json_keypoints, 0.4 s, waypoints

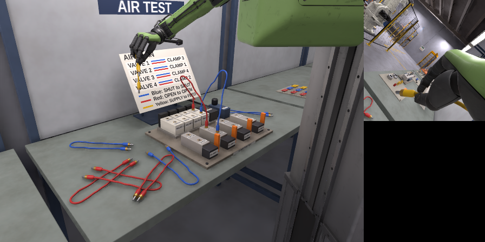R 368 -510 1208, 45 42 -79, 31 75 58, 0, tips 19 40 124, 21 57 126, 6 32 90, -10 39 107. Base. Camera 257 429 1361, -5 -92 -39, -100 5 0
{"arm": {"points": [314.9, -561.1, 1302.9, 365.3, -517.9, 1202.4, 371.5, -502.8, 1213.9], "thumb": [19.4, 39.6, 124.1], "index": [20.9, 57.3, 126.0], "middle": [5.6, 32.3, 89.8], "ring": [-10.3, 38.9, 106.7]}, "base": [0.0, 0.0, 0.000]}

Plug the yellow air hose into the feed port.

{"arm": {"points": [317.1, -565.7, 1328.7, 378.0, -526.7, 1232.4, 380.9, -510.1, 1243.0], "thumb": [19.9, 41.0, 123.6], "index": [20.7, 54.3, 125.0], "middle": [5.6, 33.2, 91.3], "ring": [-10.2, 37.2, 105.0]}}
